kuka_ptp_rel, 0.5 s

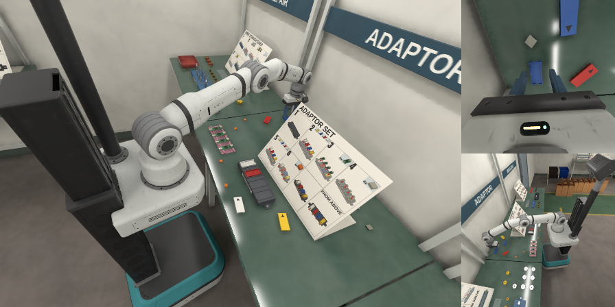R joints -12 73 36 0 71 113, 800 151 844, -1 0 -100, -98 20 1, 46. Torso joints 505. Base. Camera -18 -500 1480, 40 59 -70, 86 -51 7

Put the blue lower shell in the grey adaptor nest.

PTP_REL {A1 0.10, A2 2.68, A3 -3.20, A4 0.04, A5 0.52, A6 0.34}
